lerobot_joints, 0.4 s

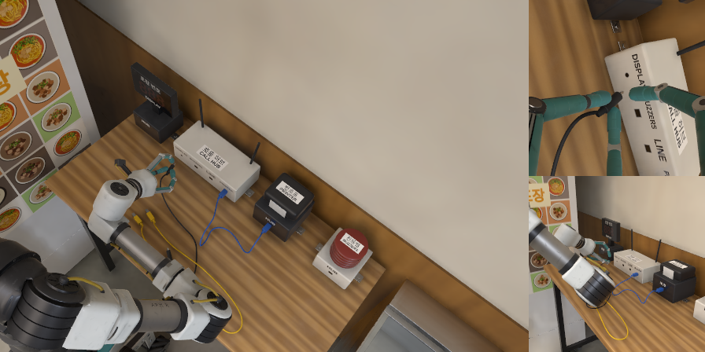R joints 36 36 -78 127 -10 -86 133, 557 -58 73, 79 4 -61, 40 -79 46, 18, tips 0 -14 200, 19 11 200, -10 2 200. Torso joints 366. Base. Camera -18 -569 1335, 48 18 -86, 49 -86 10
{"j1.pos": 36.1, "j2.pos": 36.4, "j3.pos": -78.1, "j4.pos": 126.8, "j5.pos": -10.1, "j6.pos": -86.1, "j7.pos": 132.8, "grip.pos": 10, "thumb_x.pos": 0.0, "thumb_y.pos": -13.9, "thumb_z.pos": 200.3, "index_x.pos": 19.2, "index_y.pos": 10.9, "index_z.pos": 199.7, "middle_x.pos": -10.2, "middle_y.pos": 2.2, "middle_z.pos": 199.7, "t1.pos": 366.3, "forward.pos": 0.0, "left.pos": 0.0, "turn_left.pos": 0.0}

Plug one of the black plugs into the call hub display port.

{"j1.pos": 37.5, "j2.pos": 26.3, "j3.pos": -77.3, "j4.pos": 115.3, "j5.pos": -11.7, "j6.pos": -92.9, "j7.pos": 136.8, "grip.pos": 2, "thumb_x.pos": 0.0, "thumb_y.pos": -8.9, "thumb_z.pos": 199.5, "index_x.pos": 19.1, "index_y.pos": 11.5, "index_z.pos": 199.7, "middle_x.pos": -3.6, "middle_y.pos": -6.4, "middle_z.pos": 196.3, "t1.pos": 366.5, "forward.pos": 0.0, "left.pos": -0.1, "turn_left.pos": 0.0}
